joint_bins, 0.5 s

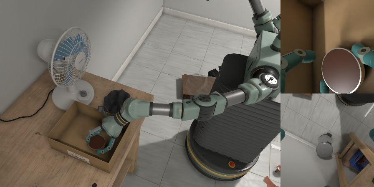R joints 144 6 -130 37 -103 158 47, 501 -146 353, 0 0 -100, 0 100 0, 142, tips 0 -82 147, 71 41 147, -71 41 147. L joints 100 52 -110 34 -120 52 -95, 668 740 38, 54 55 -64, 39 -83 -39, 69, tips 0 53 147, 26 -15 144, -36 -27 147. Torso joints 218. Camera 344 1147 939, 21 -62 -75, -92 -38 6

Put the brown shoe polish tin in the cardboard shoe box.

128 128 128 128 128 128 128 255 128 128 128 128 128 128 128 128 128 134 125 129 121 133 136 113 113 128 121 128 125 129 130 130 134 128 128
